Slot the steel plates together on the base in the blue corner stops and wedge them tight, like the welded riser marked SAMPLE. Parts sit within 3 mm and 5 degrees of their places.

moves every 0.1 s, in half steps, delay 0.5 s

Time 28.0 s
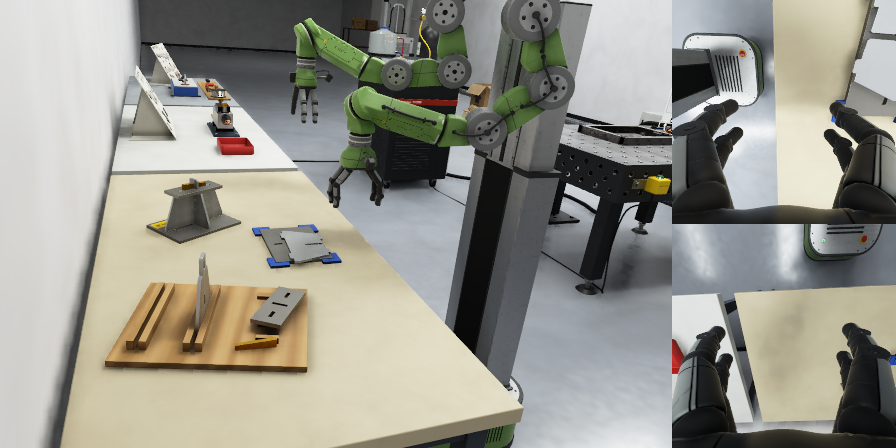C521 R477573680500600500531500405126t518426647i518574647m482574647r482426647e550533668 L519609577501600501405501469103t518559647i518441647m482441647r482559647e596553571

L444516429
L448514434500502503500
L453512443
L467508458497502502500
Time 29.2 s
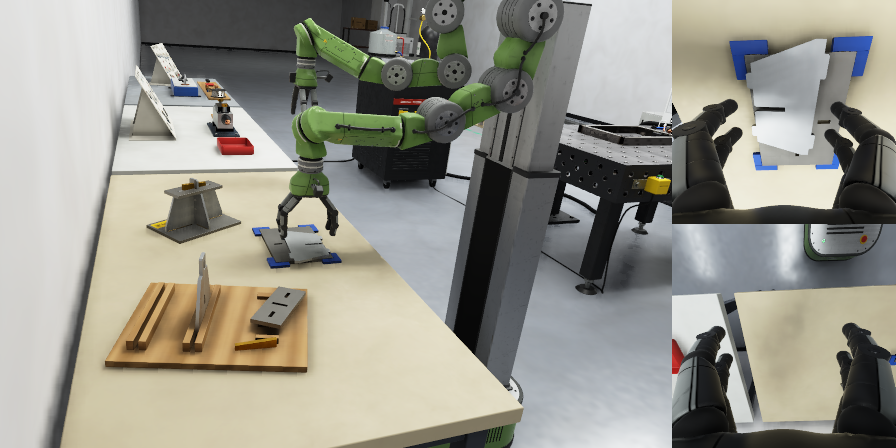C521 R477573680500600500531500405126t518426647i518574647m482574647r482426647e550533668 L490618544500600500404500472104t518560647i518440647m482440646r482560647e566548560

L501510502
L500522500
L500530500
L497528500501500502500
L500524500
L502520499
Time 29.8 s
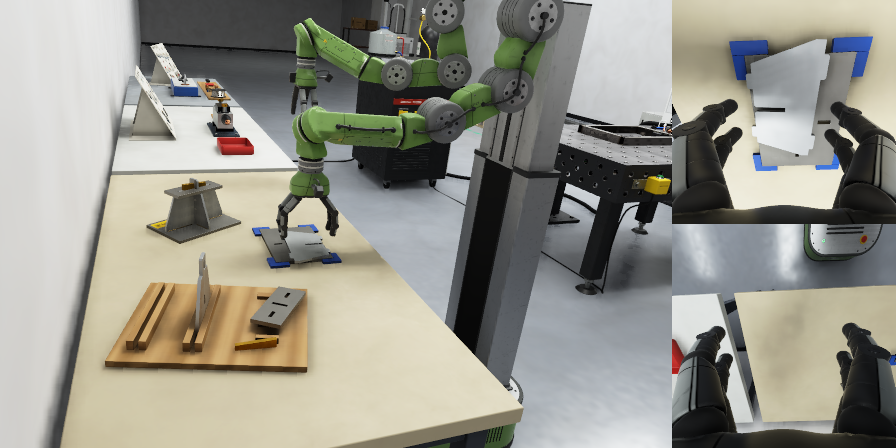C521 R477573680500600500531500405126t518426647i518574647m482574647r482426647e550533668 L491618544500600500404500472104t518560647i518440647m482440646r482560647e566548560

hold
hold
L503500500
hold
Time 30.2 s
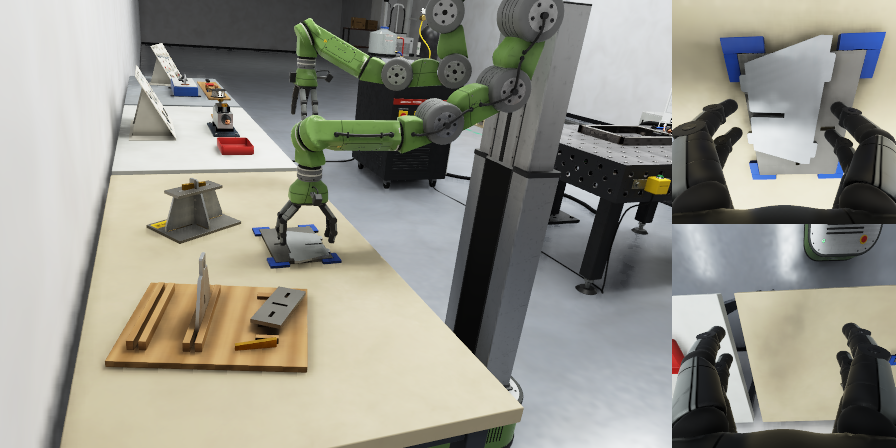C521 R477573680500600500531500405126t518426647i518574647m482574647r482426647e550533668 L490624544500600500404500472104t518560647i518440647m482440646r482560647e565549560

Lt500496500i500503500m500503500r500497500
L503500500t500491500i500508500m500509500r500492500
Lt500492500i500502500m500502500r500498500
Lt500496501i500506501m500507501r500493501
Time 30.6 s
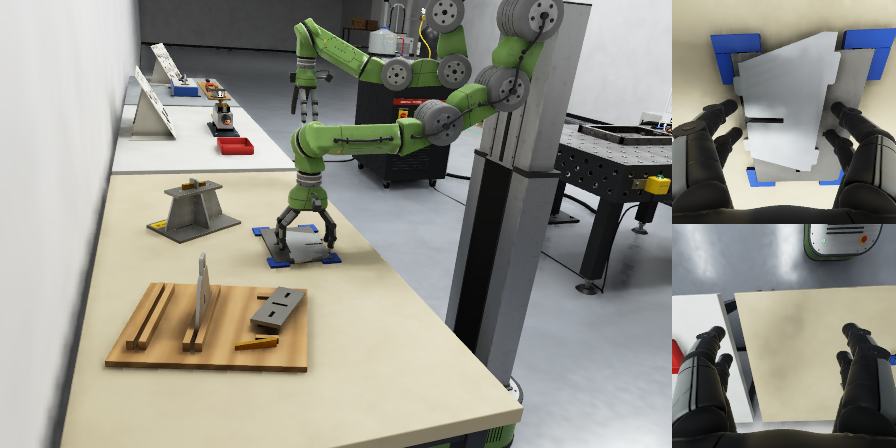C521 R477573680500600500531500405126t518426647i518574647m482574647r482426647e550533668 L490626544500600500404500472104t518560647i518440647m482440646r482560647e564549559

Lt500493501i500514501m500514501r500485501
Lt500488500i500523500m500523500r500476500
Lt500488499
L502502499i500515500m500516500r500485501
Lt500492500i500511500m500512500r500490501
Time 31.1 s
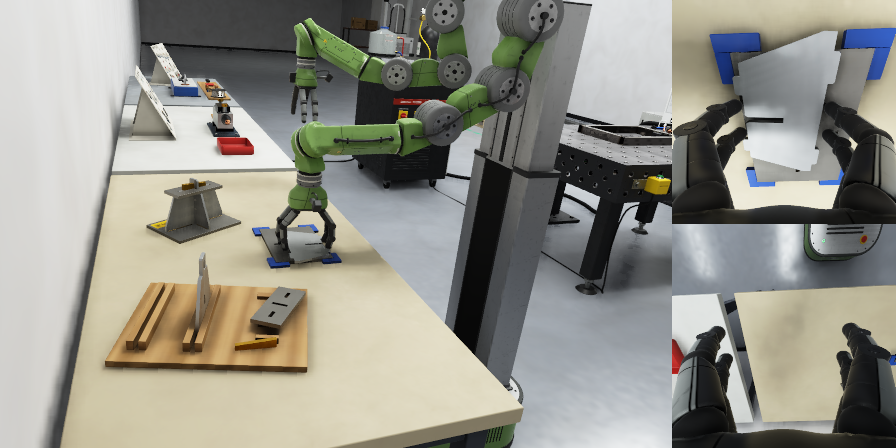C521 R477573680500600500531500405126t518426647i518574647m482574647r482426647e550533668 L490626544500600500404500472092t518552647i518444647m482445646r482557646e565550560

Lt500499500i500503500m500505500r500498500
L503504500m500504500r500498500
L507504505
L510502510
L516502518502496499500i500503500
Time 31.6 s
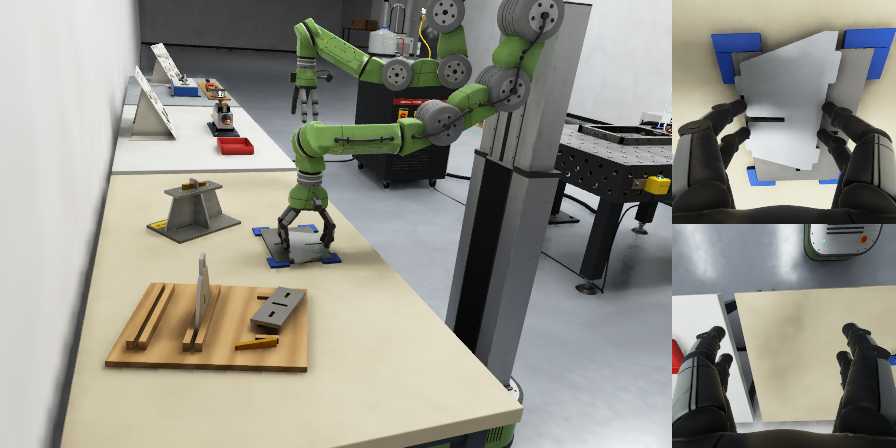C521 R477573680500600500531500405126t518426647i518574647m482574647r482426647e550533668 L490626544499600500404500472084t518550647i518450647m482450647r482550647e565549560

L521502524i500502500m500503500
L525502529500496497500t500496500i500501500m500502500
L525502529499496498500
L527502527500494500500
L527502525
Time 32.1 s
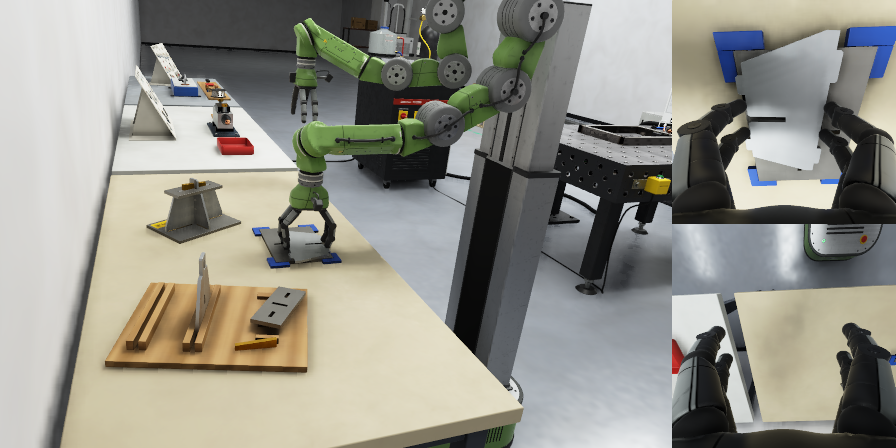C521 R477573680500600500531500405126t518426647i518574647m482574647r482426647e550533668 L491626545499600500404499472086t519552647i518450647m482450647r482552647e566550560

L527502522502498499500
L529502518
L532502515
L535502513
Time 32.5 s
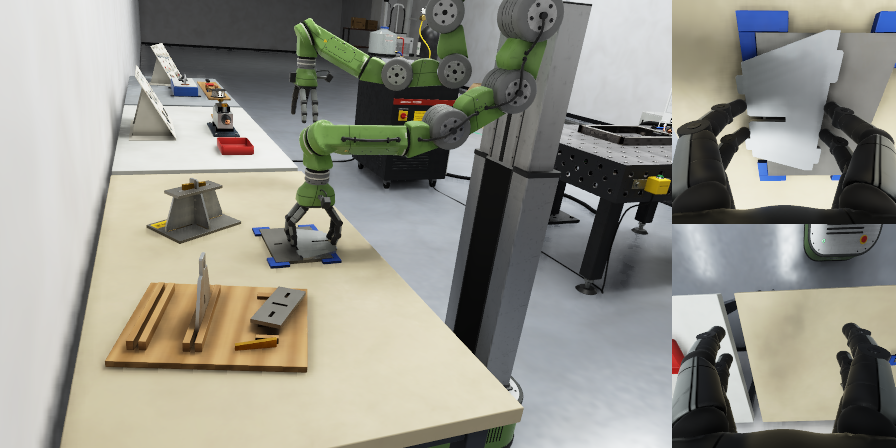C521 R477573680500600500531500405126t518426647i518574647m482574647r482426647e550533668 L495626550499600500405499469086t519552646i518450647m482450647r482552647e570552562

L535502513
L537502512
L534502511
L533502510t500492500i500509500m500510500r500489500
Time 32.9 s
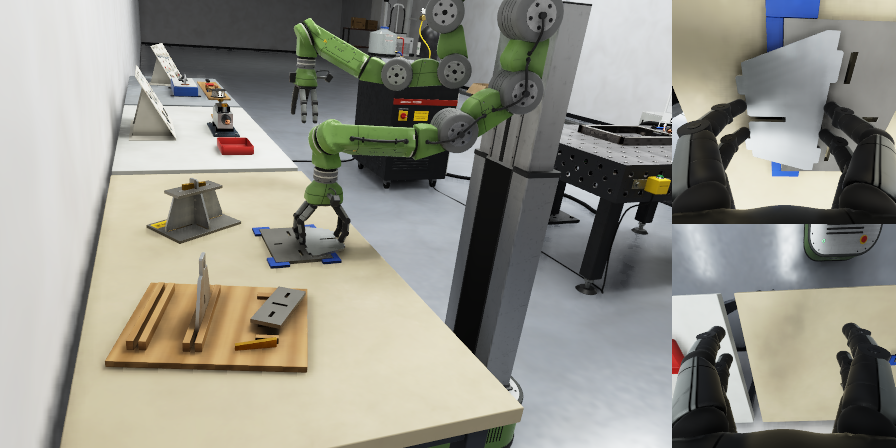C521 R477573680500600500531500405126t518426647i518574647m482574647r482426647e550533668 L500626554499600500406499467086t519552646i518450647m482450647r482552647e576554564

L534502511t500491500i500511499m500511499r500487499
L535502513t500490500i500511499m500511499r500485499
L534502511i500506500m500505500r500490500
L532502508t500493500i500504500m500504500r500491500
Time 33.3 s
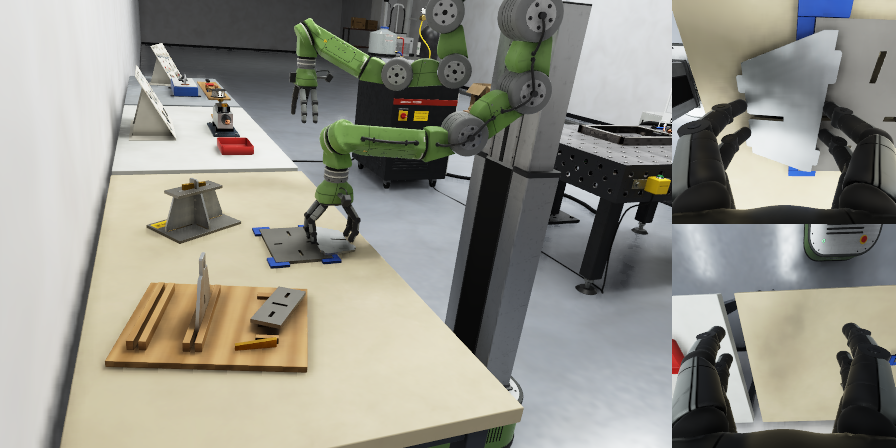C521 R477573680500600500531500405126t518426647i518574647m482574647r482426647e550533668 L506626557499600500406499467084t519551646i518451647m482452647r482551647e583556566

L525502506t500491500i500505500m500505500r500491500
L515500503t500502500i500495500m500494500r500503500
Lt500510500i500486500m500487500r500511500
L503500500i500487500
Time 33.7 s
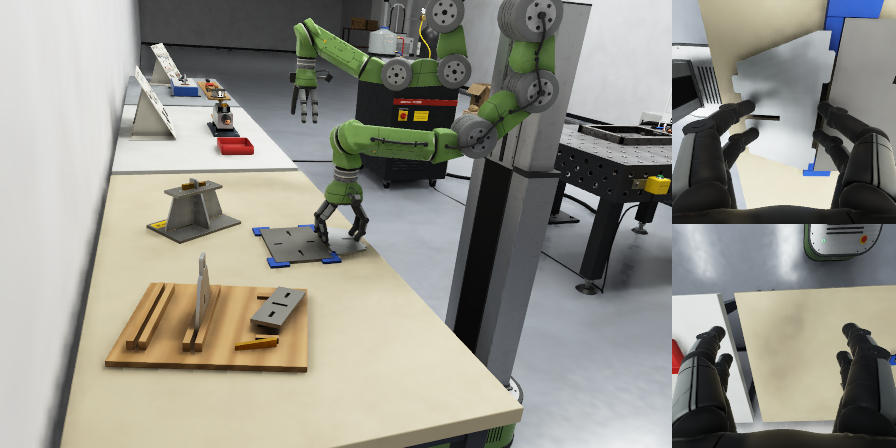C521 R477573680500600500531500405126t518426647i518574647m482574647r482426647e550533668 L512626559499600500406499467067t519544647i518461646m482463646r482543646e589557567

hold
Li500498500
hold
hold
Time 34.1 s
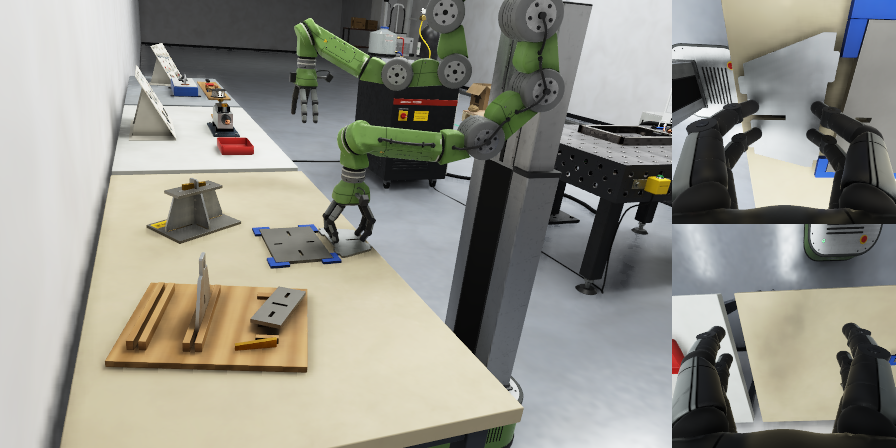C521 R477573680500600500531500405126t518426647i518574647m482574647r482426647e550533668 L517627560500600500406500467062t519539647i518462647m482463647r482538647e593558568

L499498498500498500500t500505500i500496500m500495500r500505500
L498498497t500510500i500491500m500490500r500510500
L498502497
L502504499
L502506499
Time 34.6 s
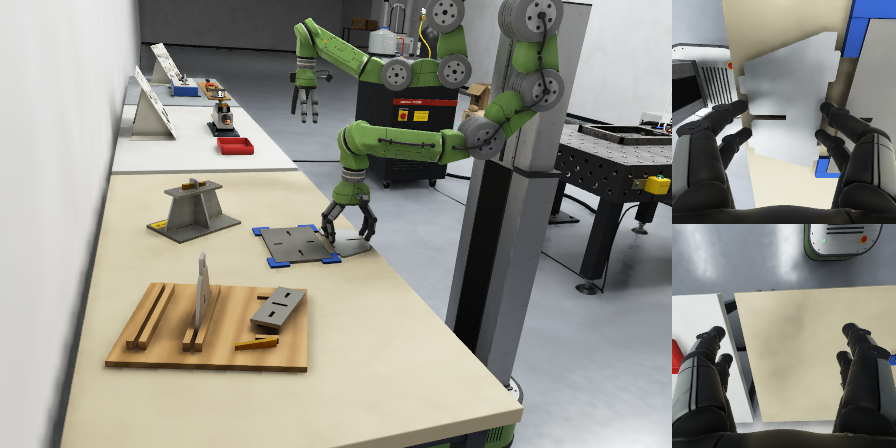C521 R477573680500600500531500405126t518426647i518574647m482574647r482426647e550533668 L517627560500600500406500467080t519548647i518452647m482453646r482547646e593558568

L502506499
L502504499
L503502500
hold
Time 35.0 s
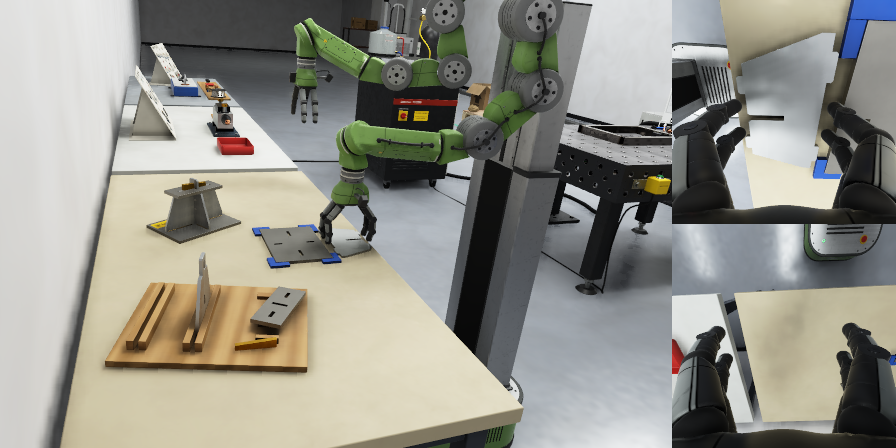C521 R477573680500600500531500405126t518426647i518574647m482574647r482426647e550533668 L516627560500600500406500466097t519557647i518444647m482444647r482556647e593558567

hold
Lt500496500i500503500m500503500r500497500
Lt500493500i500505500m500506500r500495500
Lt500494500i500501500m500501500r500495500
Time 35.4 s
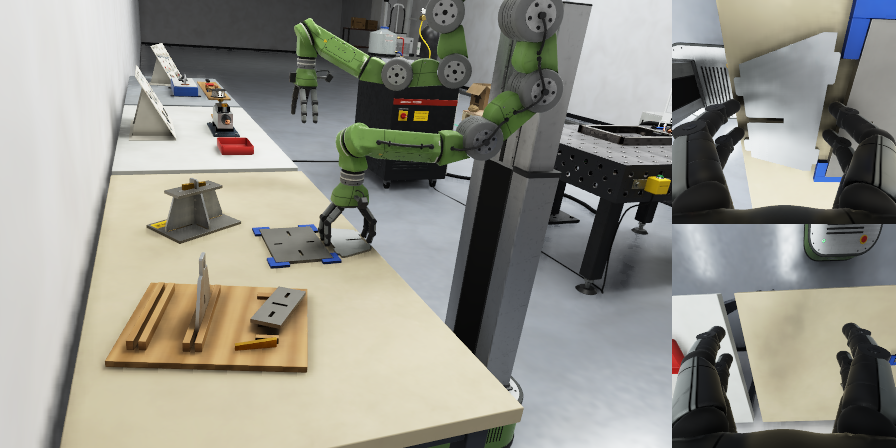C521 R477573680500600500531500405126t518426647i518574647m482574647r482426647e550533668 L516628560500600500406500466099t519558647i518443647m482443646r482557647e592558567

Lt500497500r500494500
Lt500503500i500501500m500501500r500499500
Lt500500501i500508501m500509501r500494501
Lt500496501i500512501m500513501r500490501
Lt500493500i500513500m500513500r500489500
L503502500t500495500i500509500m500510500
L508502501
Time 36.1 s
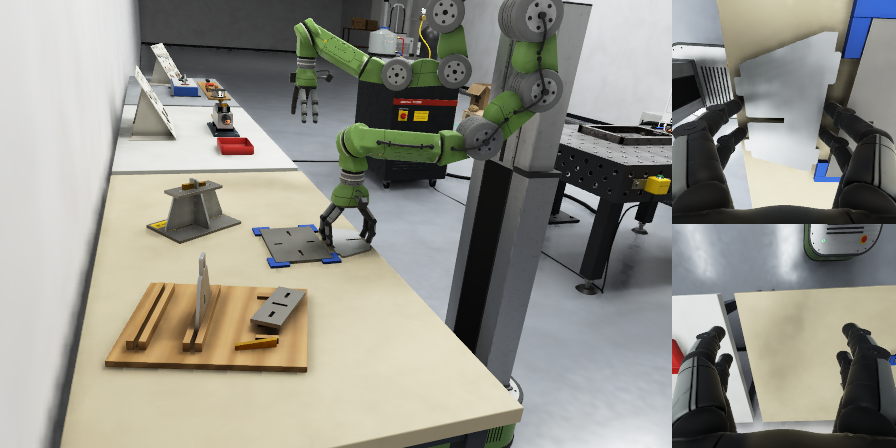C521 R477573680500600500531500405126t518426647i518574647m482574647r482426647e550533668 L516628560500600500406500466092t519552647i518445646m482445646r482551646e592558567

L515502503
L523502507i500506500m500508500
L534504511m500506500
L541506514t500493500i500508500m500509500r500488500
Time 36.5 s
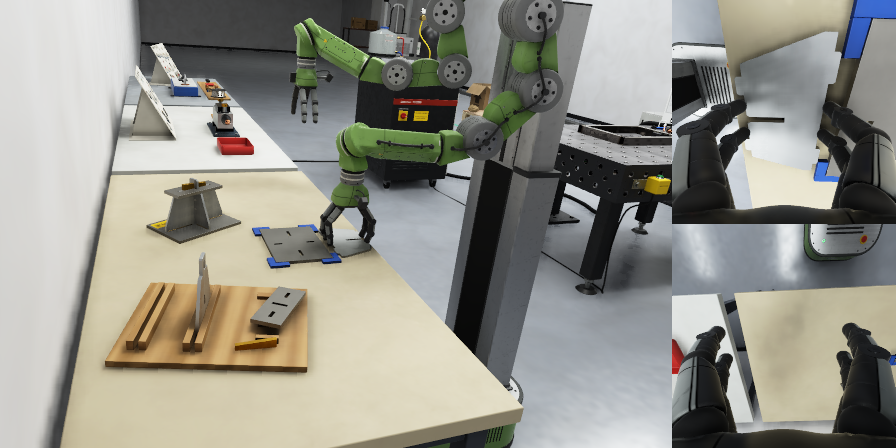C521 R477573680500600500531500405126t518426647i518574647m482574647r482426647e550533668 L516628560500600500406500466085t519551647i518450647m482450647r482550647e592558567

L544508514t500492500i500508500m500508500r500487500
L540508512t500492499i500508499m500509499r500485499
L536506510t500496500i500503500m500505500r500487500
L529508508t500498500i500501500m500502500r500490500
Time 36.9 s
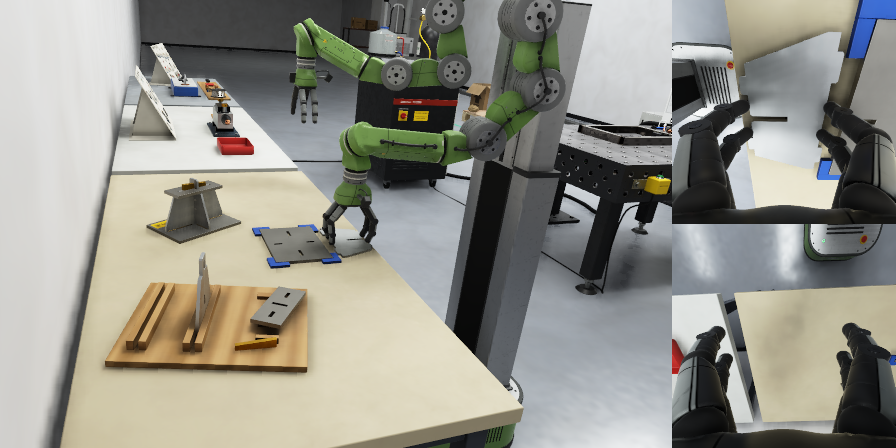C521 R477573680500600500531500405126t518426647i518574647m482574647r482426647e550533668 L518627561499600500406499466081t519551647i518455647m482455647r482548646e595559568

L519508505t500499500i500498500m500499500r500492500
L514508502t500501500i500497500r500494500
Lm500498500
Lt500501500i500497500m500497500r500495500
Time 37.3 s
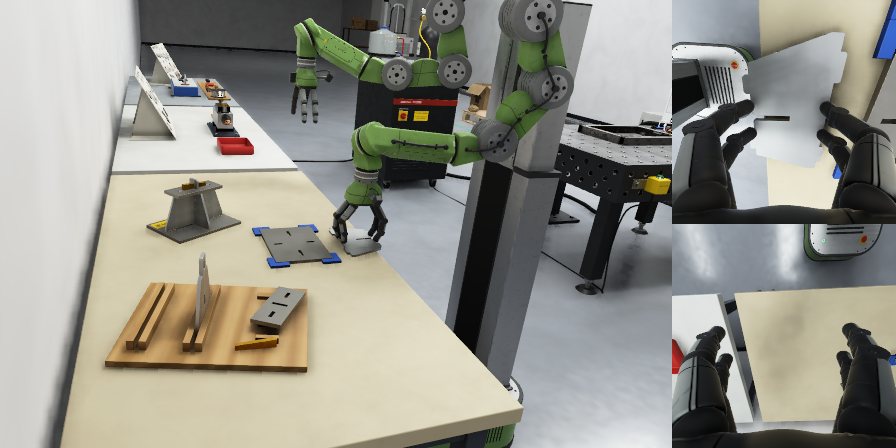C521 R477573680500600500531500405126t518426647i518574647m482574647r482426647e550533668 L525627563498600500406499466073t519547647i518459647m482459647r482549646e602559569

Lr500495501
Lt500501500i500498500m500498500
Lt500503500i500495500m500495500r500498501
Lt500508500i500490500m500489500r500504501
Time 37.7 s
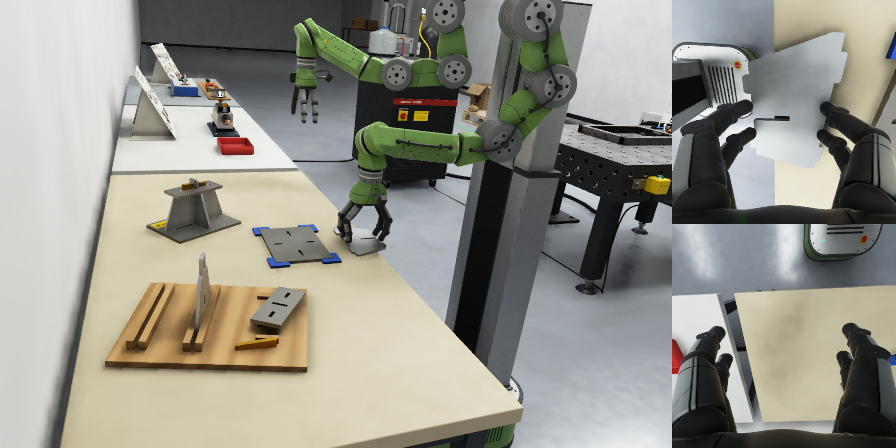C521 R477573680500600500531500405126t518426647i518574647m482574647r482426647e550533668 L527627564499600500406499466076t519548647i518457647m482458646r482550646e605559569

Lt500511500i500487500m500486500r500509500
L504506499t500511500m500489500r500509500
Lt500508500i500494500r500510500
Lt500505500r500509500
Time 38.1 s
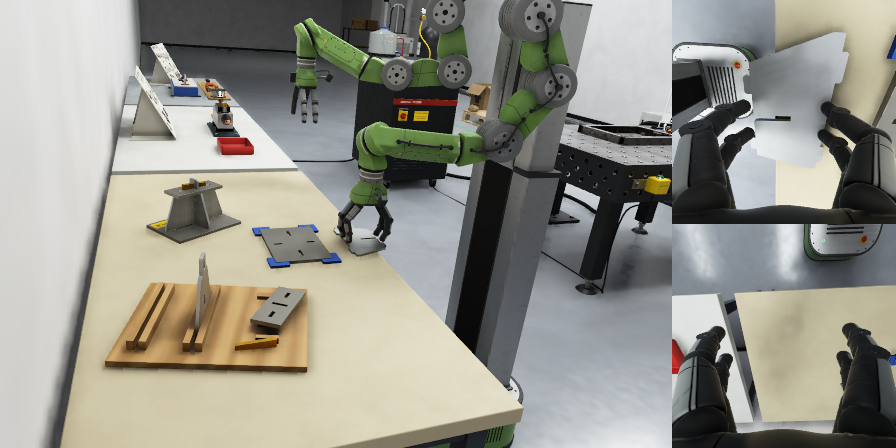C521 R477573680500600500531500405126t518426647i518574647m482574647r482426647e550533668 L528627564498600500406499466079t519549647i518454647m482455647r482551646e605559569

Lt500501500
Lt500499500r500501500
Lt500497500r500497500
hold
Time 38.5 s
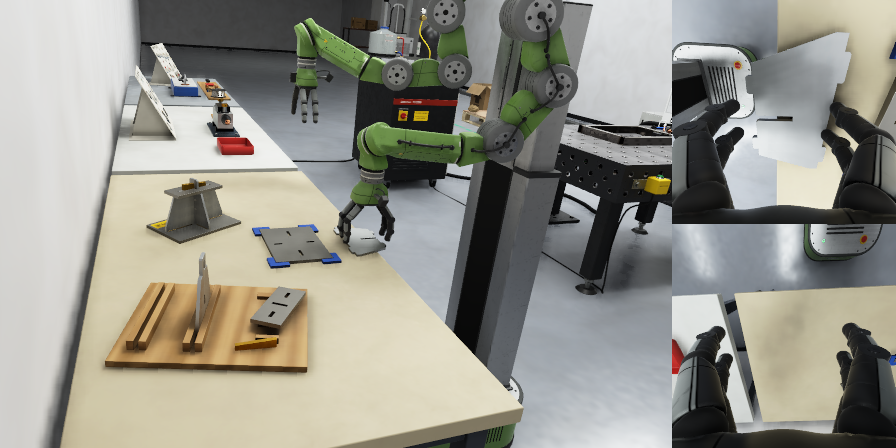C521 R477573680500600500531500405126t518426647i518574647m482574647r482426647e550533668 L528628564499600500406499466103t519560647i518442647m482442647r482556646e605559569

L503498500t500498500r500497500
L502494499t500498500
L502484499t500497500
L503470500
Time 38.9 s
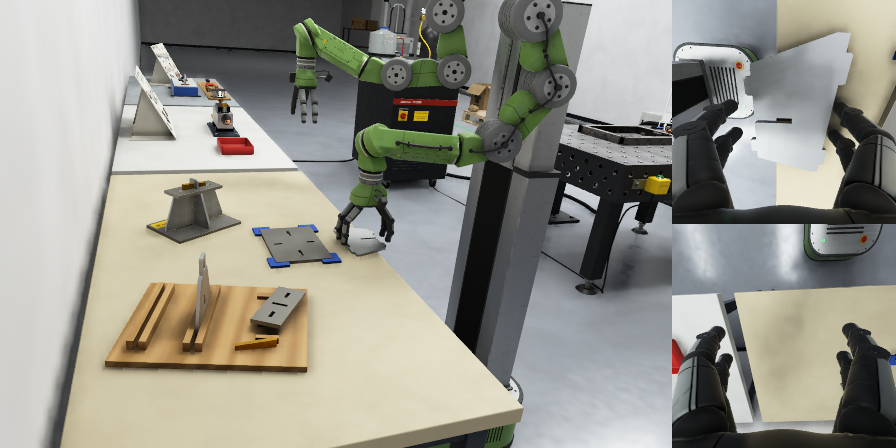C521 R477573680500600500531500405126t518426647i518574647m482574647r482426647e550533668 L528628564500600500406500466106t519562647i518440647m482441647r482564646e605559569

L503458500t500499500
L503454500t500501500
L502464499
L502476499
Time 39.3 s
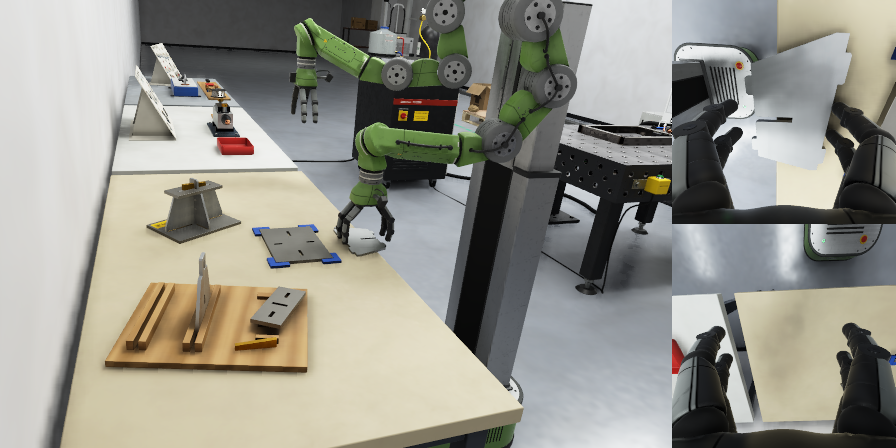C521 R477573680500600500531500405126t518426647i518574647m482574647r482426647e550533668 L528628564500600500406500466105t519561646i518440647m482441647r482561646e605559569

L502488499
hold
hold
hold
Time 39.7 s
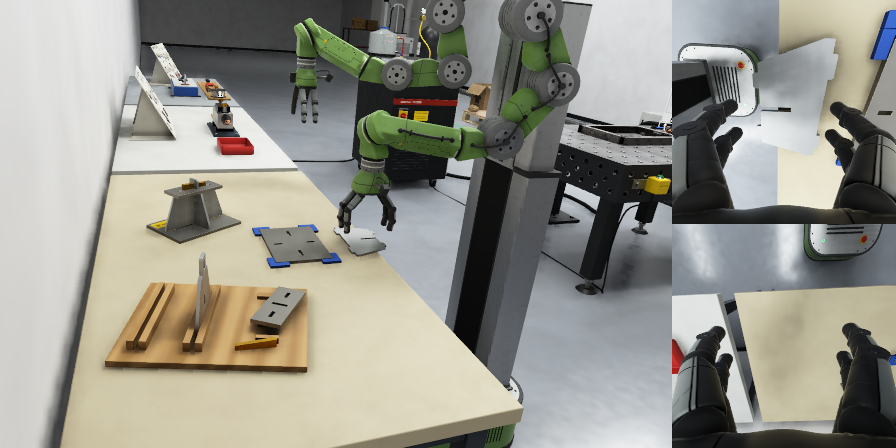C521 R477573680500600500531500405126t518426647i518574647m482574647r482426647e550533668 L528619564500600500406500466104t519560647i518440647m482441647r482560646e605558569

L503498500
hold
hold
hold
hold
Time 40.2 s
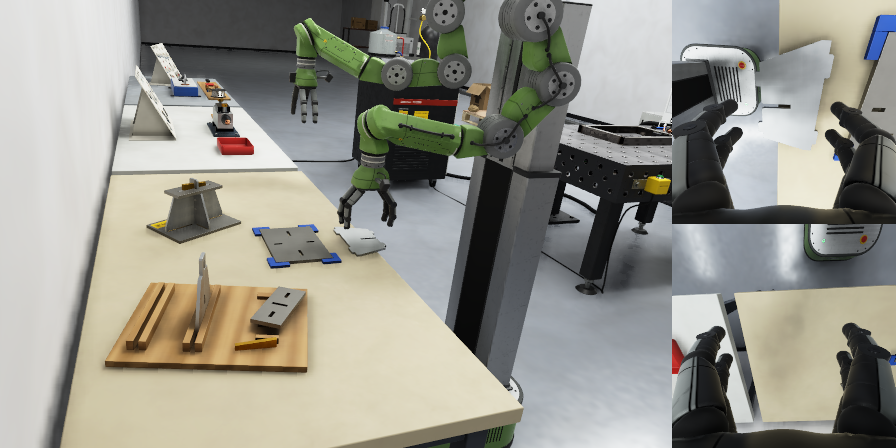C521 R477573680500600500531500405126t518426647i518574647m482574647r482426647e550533668 L528617564500600500406500466104t519560647i518440647m482441647r482560646e605557569

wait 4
B497500500
B486500500
B470500500
B455500500
B446500499
B444500499
B449500500
B461500500
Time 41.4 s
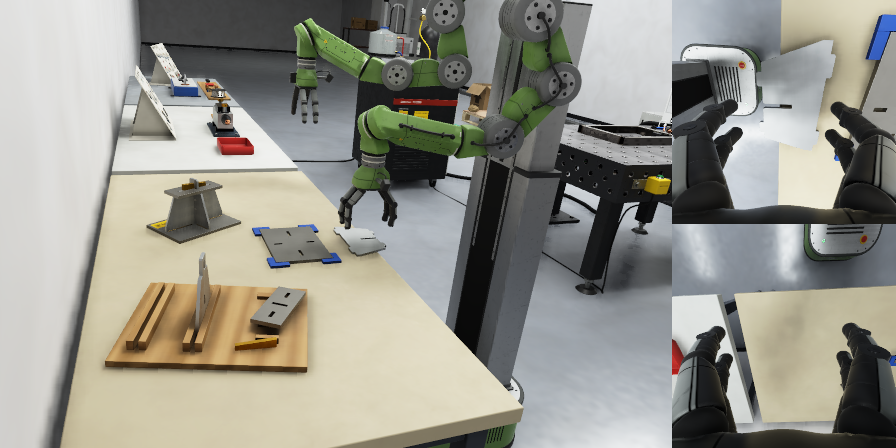C521 R478573681501600500531500405126t518426647i518574647m482574647r482426647e552533669 L529618564500600500406500466104t519560647i518440647m482441647r482560646e607557570

B477500500
hold
hold
hold
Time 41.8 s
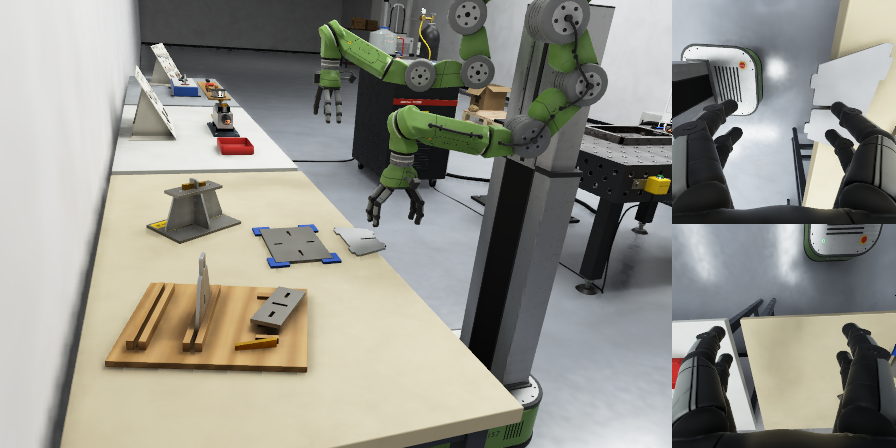C521 R500572688500600500531500405126t518426647i518574647m482574647r482426647e572533675 L550617572500600500406500466104t519560647i518440647m482441647r482560646e627557576

hold
hold
hold
hold
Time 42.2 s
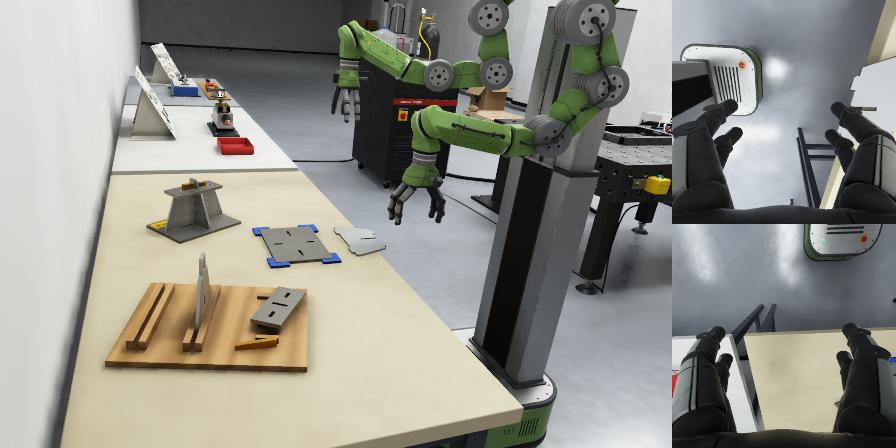C521 R511572692500600500531500405126t518426647i518574647m482574647r482426647e581533679 L561617575499600500406499466104t519560647i518440647m482441647r482560646e637557579

hold
hold
hold
L499498498496500508500t500498500i500502500m500502500r500497500
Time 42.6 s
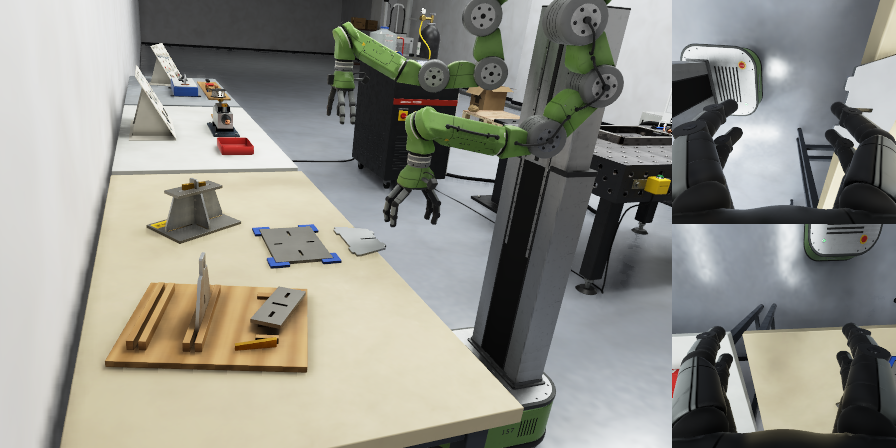C521 R508573691500600500531500405126t518426647i518574647m482574647r482426647e582533678 L559617574500600500406500466104t519560647i518440647m482441647r482560646e637557579

L499496498494500518500t500492500i500507500m500507500r500491500
L499496498493500526500t500488500i500511500m500512500r500487500
L498496497491500530500t500490500i500511500m500512500r500487500
L493496498488500533500t500494500i500511500m500512500r500487500
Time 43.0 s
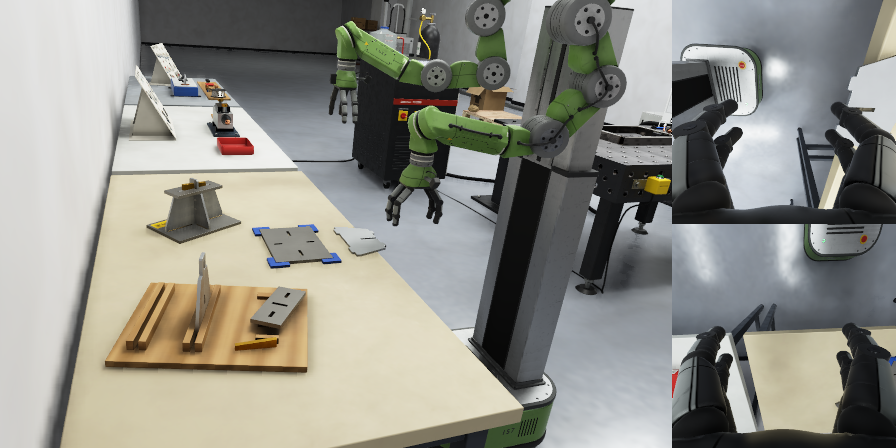C521 R509573691500600500531500405126t518426647i518574647m482574647r482426647e581533679 L560617575500600500406500466104t519560647i518440647m482441647r482560646e637557579

L492498496488500533500t500496500i500512500m500512500r500487500
L492498496490500533500t500496500i500512500m500512500r500488500
L492498496490500533500t500493500i500512500m500512500r500489500
L493498498489500534500t500492500i500506500m500505500r500495500
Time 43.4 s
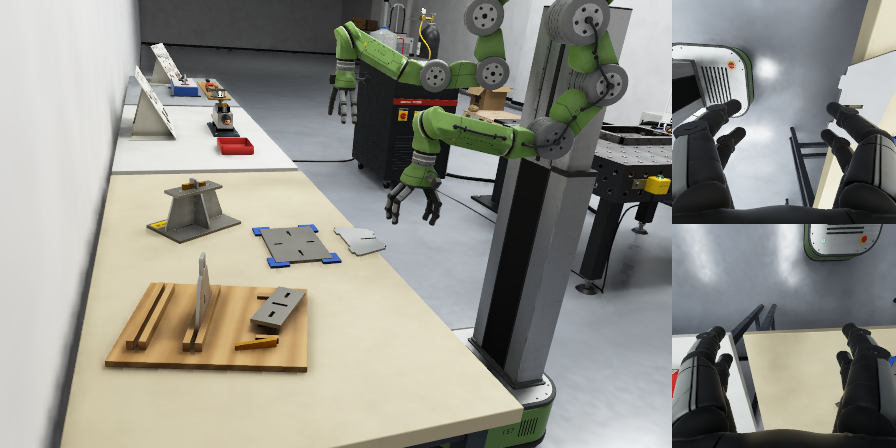C521 R509573691500600500531500405126t518426647i518574647m482574647r482426647e582533678 L558617574490599497406489466091t519553647i518446647m482447647r482552646e642558580

L496498498488500533500t500490500i500505500m500505500r500496500
L498500497488500533500t500499500
L495502497489500534500t500494499i500513497m500513497r500487498
L495506497489502534500t500498500i500502500m500501500r500499500
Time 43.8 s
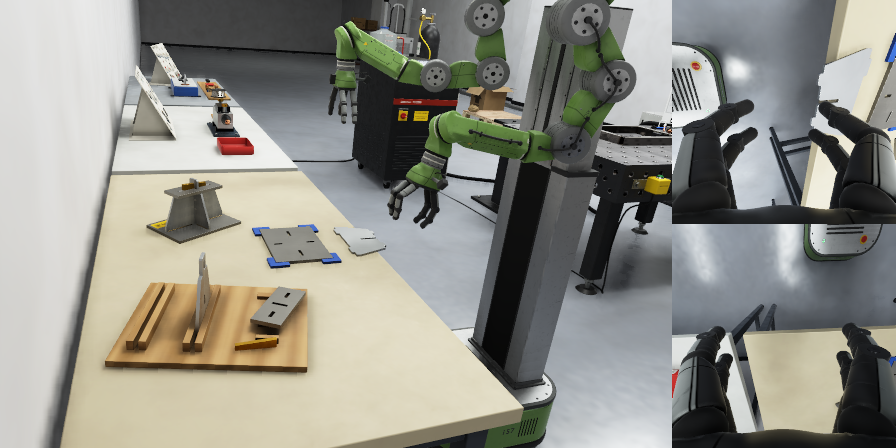C521 R509573691500600500531500405126t518426647i518574647m482574647r482426647e581533678 L556616573468594488412466468070t519545647i518460647m482461647r482537646e653559579

L495504497489502534500t500495500
L496508498488500533500t500499501i500499501m500498501r500502501
L496510498488500533500t500491498i500513497m500513497r500488497
L496514498489500534500t500497500i500499500m500499500r500502500
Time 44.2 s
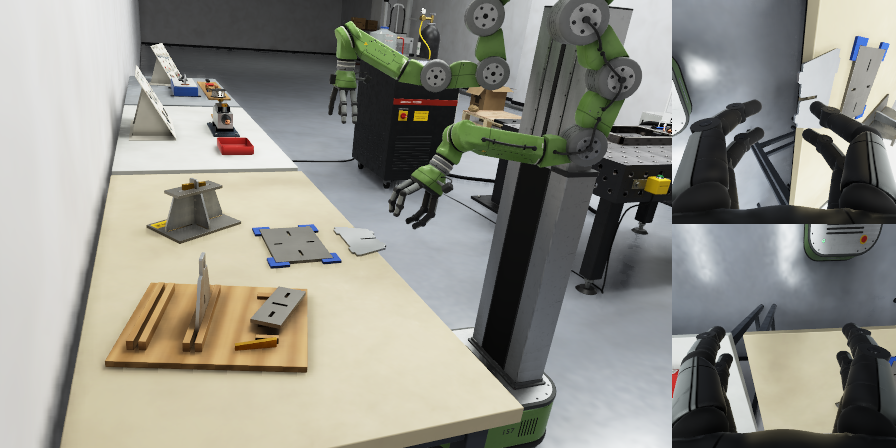C521 R509573691500600500531500405126t518426647i518574647m482574647r482426647e581533678 L554615572447583481422444472053t519536647i518468647m482469647r482531646e663560578

L499518498490500533500
L500520500490500533500t500502501
L499520498489500531500
L499520498488500533500
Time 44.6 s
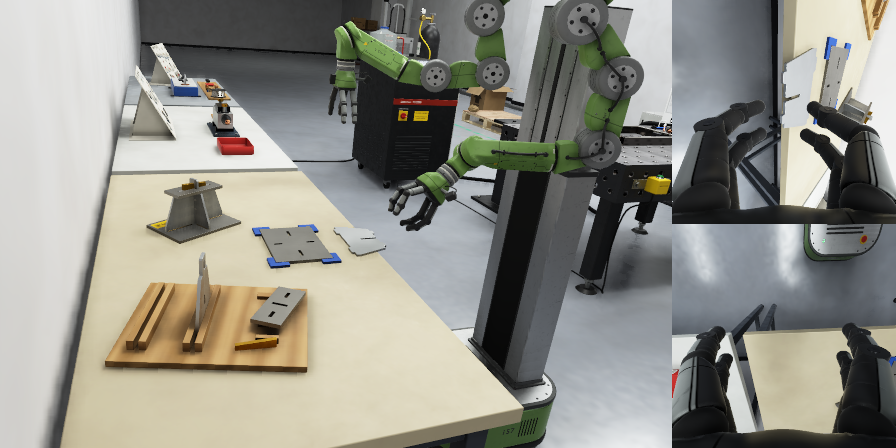C521 R509573691500600500531500405126t518426647i518574647m482574647r482426647e581533678 L552616572429566475437425478046t519532647i518471647m482471647r482528646e670560575

L496520498489500531500
L490526497491500527500
L485530497495500519500
L485528497497500510500
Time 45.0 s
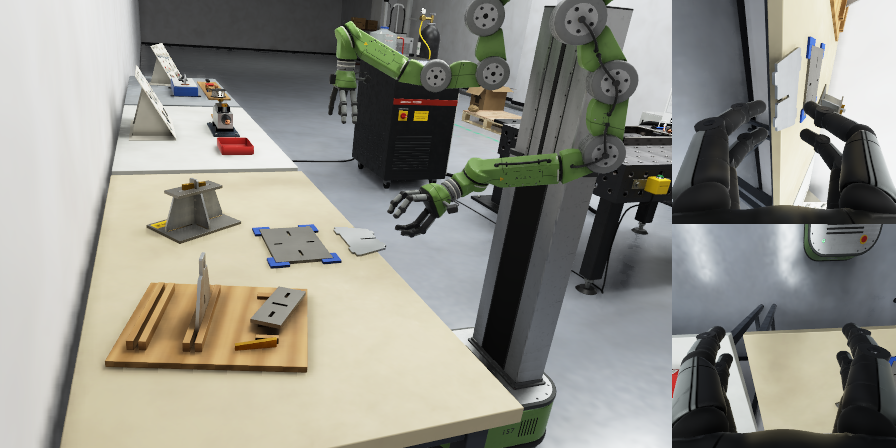C521 R509573691500600500531500405126t518426647i518574647m482574647r482426647e581533678 L550619571416546471456411485042t519529646i518471646m482472646r482529646e672562571

L488520494
L495512497
hold
hold
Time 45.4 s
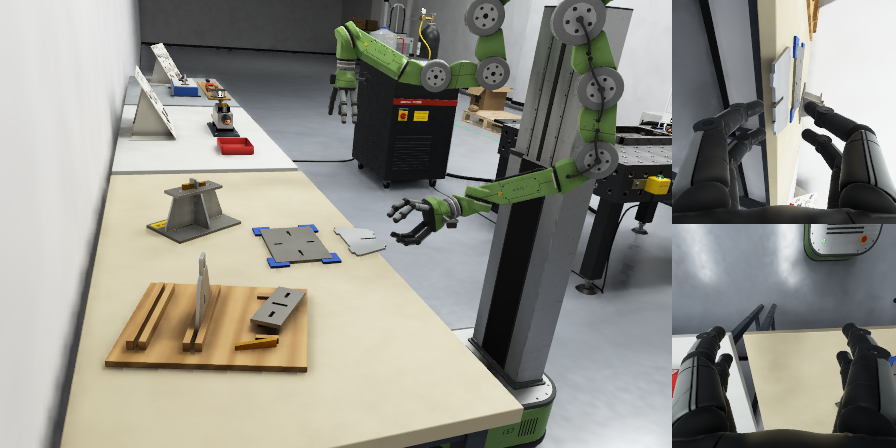C521 R509573691500600500531500405126t518426647i518574647m482574647r482426647e581533678 L549624571409526468476403492044t519529647i518470647m482470647r482530646e668566571

L502498499
hold
hold
hold
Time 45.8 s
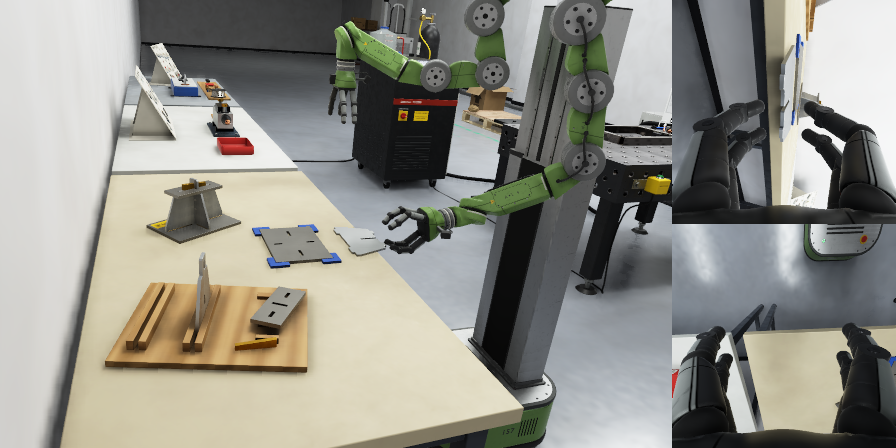C521 R509573691500600500531500405126t518426647i518574647m482574647r482426647e581533678 L546628570408521468480402493044t519529647i518470647m482470647r482530646e663568574

L491500495t500495500i500506500m500505500r500495500
L478504492t500489500i500511500m500511500r500489500
L471504489i500511500m500511500r500489500
L471506489t500494498i500509497m500509497r500491498
L470506488t500499500i500501500m500501500r500499500
L471504489t500498500i500503500m500503500r500498500
